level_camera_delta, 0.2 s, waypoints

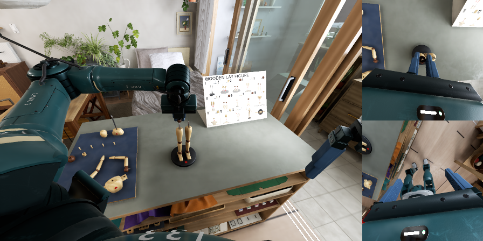R 268 207 99, 0 100 0, 85 0 -52, 110. L -7 329 432, 0 90 43, 100 0 0, 17. Base. Head 31 38. Camera 570, 0 62 78, 100 0 0

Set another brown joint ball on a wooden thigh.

L500505500500500500495 B500500500
